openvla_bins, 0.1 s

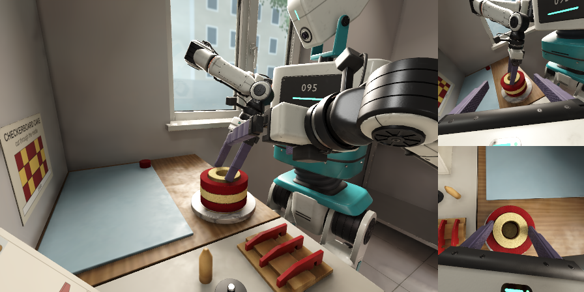R 15 75 629, -44 89 11, -30 -26 92, 98. L 93 -4 427, -28 13 95, 95 14 26, 128. Base. Camera 1209, 2 -96 -26

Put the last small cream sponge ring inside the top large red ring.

128 128 128 128 128 128 224 128 128 128 128 128 128 255 128 128 128
